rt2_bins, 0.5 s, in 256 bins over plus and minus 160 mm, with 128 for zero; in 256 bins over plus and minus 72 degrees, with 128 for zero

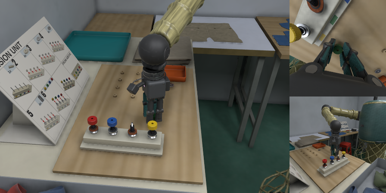R 659 211 861, 0 0 -100, 66 -75 0, 25. Base. Camera 374 842 1426, 36 -73 -58, -90 -44 0

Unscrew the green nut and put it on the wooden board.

0 126 126 107 128 128 128 211 128 128 128
